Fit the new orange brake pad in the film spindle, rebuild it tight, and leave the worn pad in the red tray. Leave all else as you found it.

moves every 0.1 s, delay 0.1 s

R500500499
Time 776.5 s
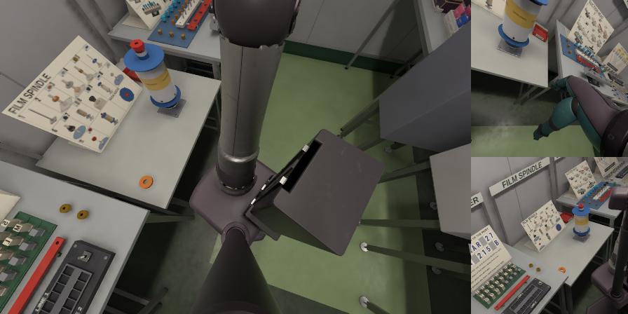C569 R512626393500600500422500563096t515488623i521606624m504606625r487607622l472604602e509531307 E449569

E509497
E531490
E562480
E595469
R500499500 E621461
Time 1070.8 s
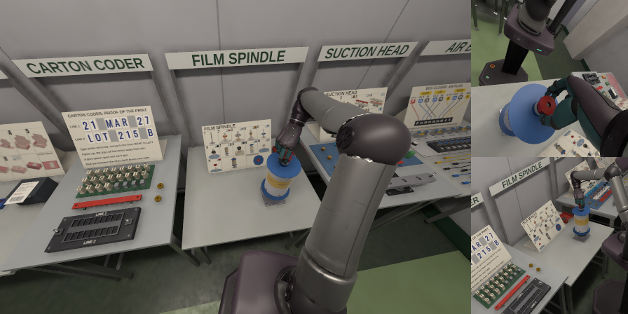C548 R556626360500600500438500421039t514519625i524573626m506573625r490540566l479539559e563551300 E513548

R500499499500563500500t505535489i497481495m499483494r500500497l501501497
R500499499501566500500r500500497
R500499499501566500500t506533489m499484495l500500498
R500499498501566500500t505531491i498483496m500486496r500500497l500500498
R501499498501566501500t504529491i498484496m501488496l500500498
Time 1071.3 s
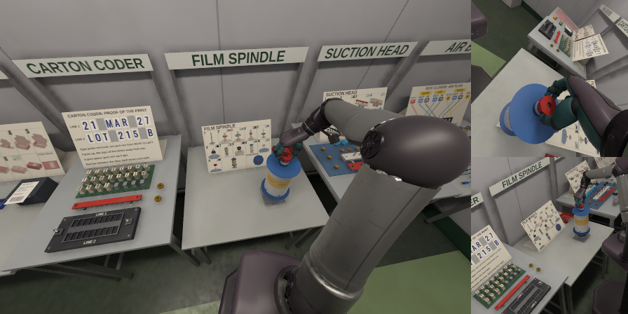C548 R556627360501600500400501504037t514519624i524572625m505571625r490540561l479540555e561542284 E513548

R501499498501566500500t504527492i498485496r500501497l500501498
R500499498501565500500t504526493i498486496m500489496l500501498
R500499498501557500500t504524494i498486497m500489497r500501498
R500499498501548500500i498487497r500501498l500501499
R500499498500541499500t505523494
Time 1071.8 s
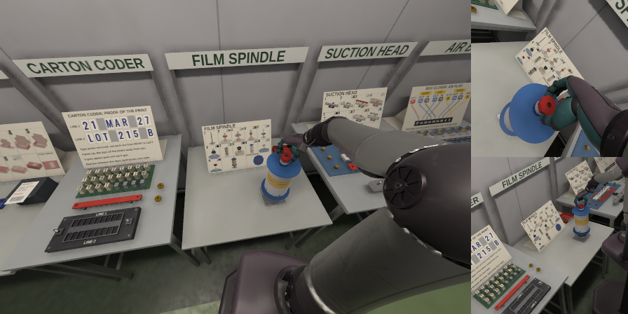C548 R556627360500600500456500590037t514520624i525572625m506572625r490541557l478541552e550534260 E513548

R500499498500537499500r500501499
R500499498500533499500
R499499498500530500500t504524494i497485497m500488496r499501500
R499499498500529500500t504525494m500487496
R499499498500529499500
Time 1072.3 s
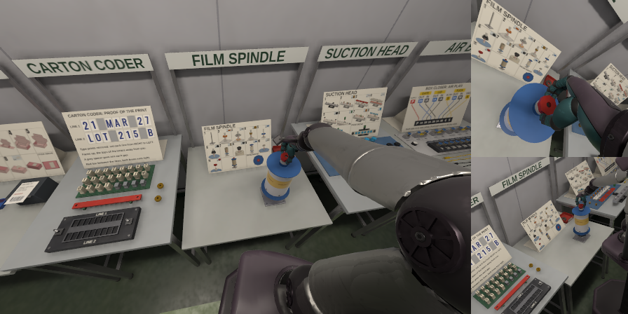C548 R557627360500600499505501600037t515520624i525572626m506573625r490542556l478541551e547534255 E513548

R499499498500531499500
R499499498500533499500
R499499499500534499500
R499499499500539499500t504523494m500487496
R499499499500549499500
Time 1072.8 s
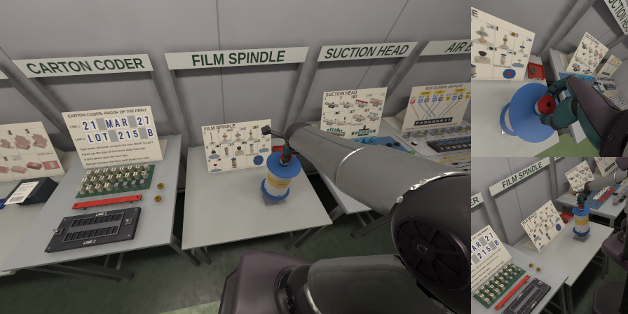C548 R556627360499600500551500586037t515520624i524573626m506573625r489543556l478541551e546534256 E513548

R499499499500558499500
R499499499499563499500e480510550
R499499499499565499500
R499499499499566500500
R499499499499558500500
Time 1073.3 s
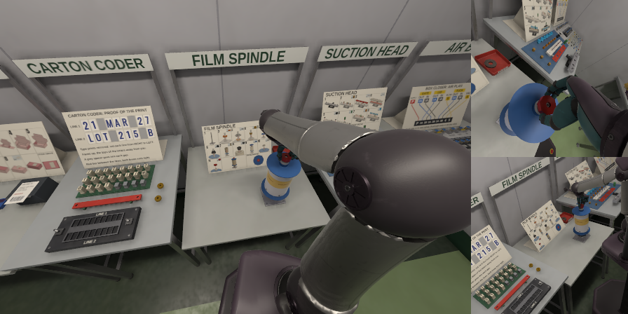C548 R557627360500600500599500516037t516520624i524573626m506572625r489543556l478541551e541537273 E513548

R499499499499537500500i497486496m499489496
Rt512521495
Rt514521496i497487497
Rt516521495m499488496
R500498499500501500500t516522495i497486497
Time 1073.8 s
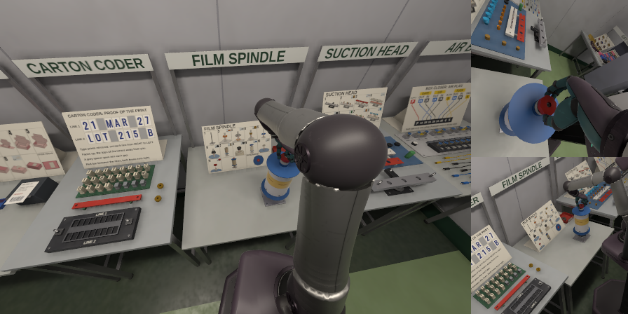C548 R556627360500600500594500465036t508521624i525572626m507573625r489543556l478541551e536542285 E513548

hold
Rt510514498i498491498m499493498
Rt501502500i500498500m500499500
R500497500t499498500i500502500m501502500
R500497500t499496500i500504500m501504500
R500494500t501492500i499508500m500508500r500499501l500499501
R501487499t504487500i499514499m500515499r500499504l500499504
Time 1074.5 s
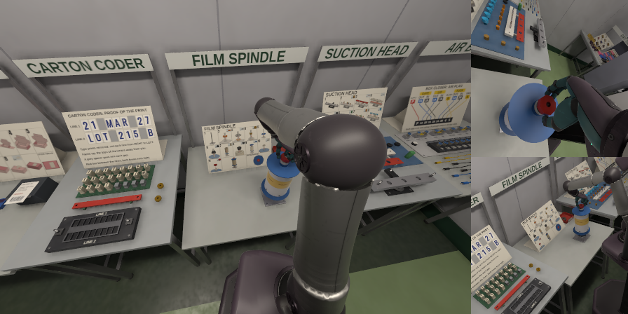C548 R556626360500600500593500464043t508518624i525576626m507576625r489543556l478541551e536542285 E513548

R501479498t505490500i499510499m500510500l500499503
R501472496500499500500t505495500m500505500r500499507l501499506
R500469490500496500500m500499500l501499504
R499469477500490500500i500499500r500499505l501499504
R497472463500485500500
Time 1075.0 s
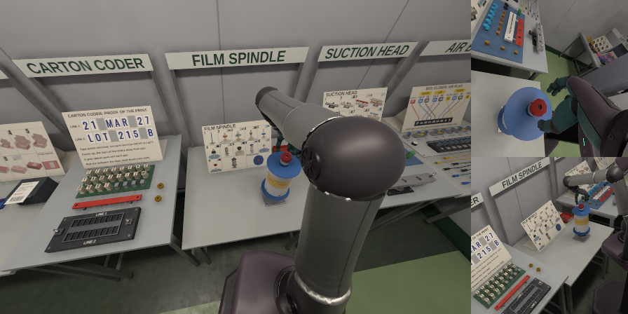C548 R556615357500600500595500469064t514507624i524587625m507587625r490540565l478539558e538539278 E513548

R496476451500481500500
R496482446500479500500
R496488444500479500500
R497494449500482500500
R498497460499486500500
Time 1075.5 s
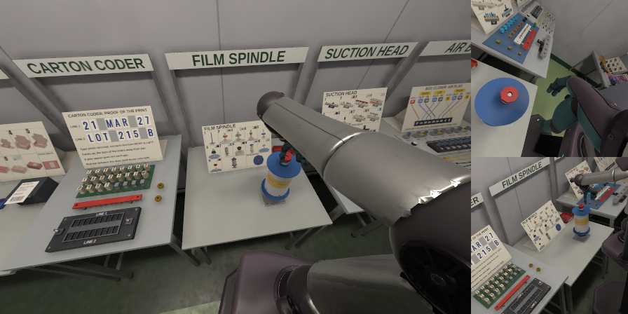C548 R554607337500600500600500497064t514507624i524586625m507586625r490540566l479539559e545534254 E513548

R499499474499491500500
R500500487
hold
hold
R501499499500500500500
hold
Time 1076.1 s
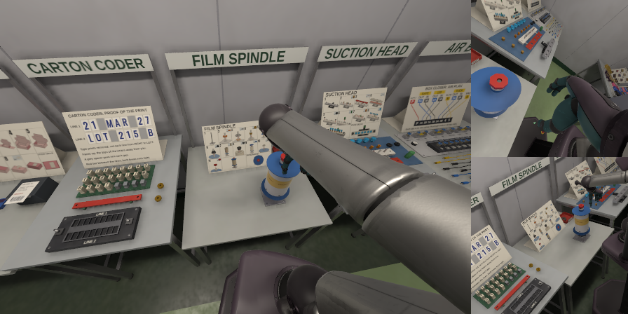C548 R554607328500600500600500507064t514507624i524586625m507586625r490540566l479539559e551534241 E513548

hold
hold
R500500500
hold
hold
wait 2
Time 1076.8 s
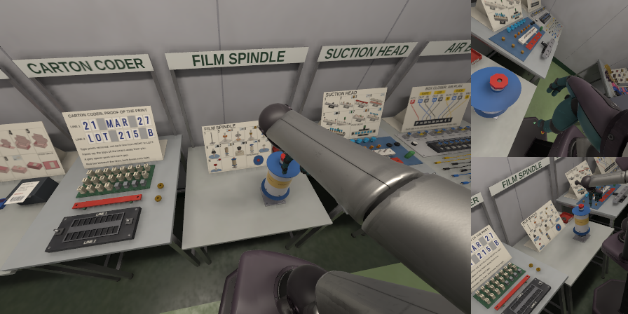C548 R553607328500600500600500507064t514507624i524586625m507586625r490540566l479539559e551534241 E513548

hold
hold
hold
hold
hold
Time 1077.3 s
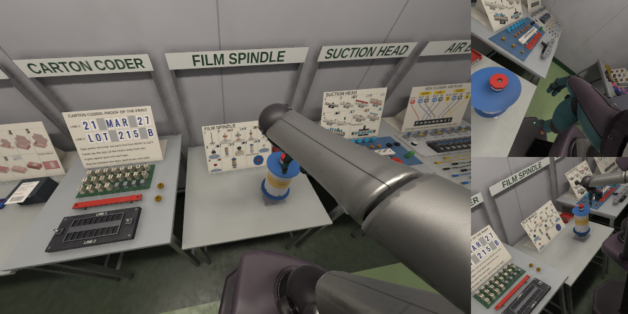C548 R553607328500600500600500507064t514507624i524586625m507586625r490540566l479539559e551534241 E513548

done
